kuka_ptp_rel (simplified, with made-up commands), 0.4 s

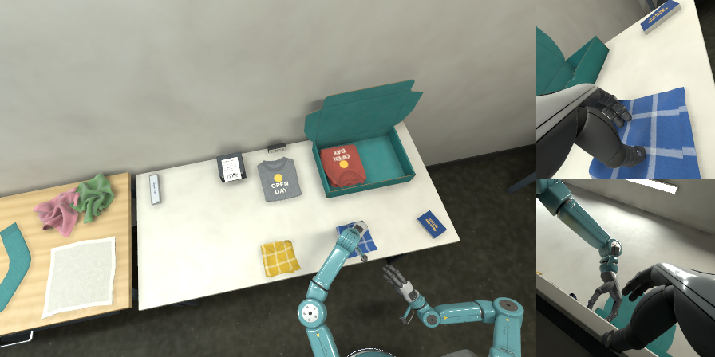R joints 68 49 -90 132 -68 -60 107, 544 -62 13, 84 45 -31, 27 15 95, 64, tips 15 7 124, 21 86 125, 4 87 125. L joints 109 13 -75 62 82 -65 -3, 717 12 17, 0 0 -100, -65 76 0, 44, tips 15 -17 124, 21 -76 125, 4 -76 125. Torso joints 76. Base. Camera 440 381 1344, 43 -3 -90, -19 -98 -5

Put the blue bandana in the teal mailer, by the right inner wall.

R: GRIP(64.5)
L: PTP_REL {A1 -0.60, A2 2.87, A3 -0.36, A4 7.19, A5 -1.63, A6 -0.28, A7 4.73}
L: GRIP(43.9)
